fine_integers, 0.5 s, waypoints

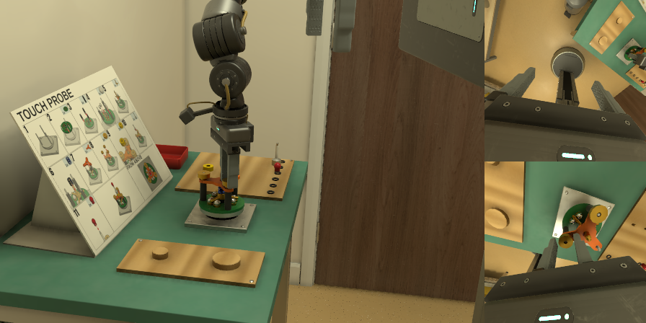R 420 -272 96, -1 1 -100, 16 -99 -1, 32. L 366 128 452, 0 0 -100, 0 -100 0, 110. Camera 638 967 592, -18 -92 -34, -98 18 3
41977,-27159,9580,-31229,-2452,91,3211,36561,12779,45221,31409,19,0,11000

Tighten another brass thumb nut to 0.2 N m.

41973,-27149,9596,-24369,-19765,33,3211,36543,12733,45226,31411,27,-3,11000
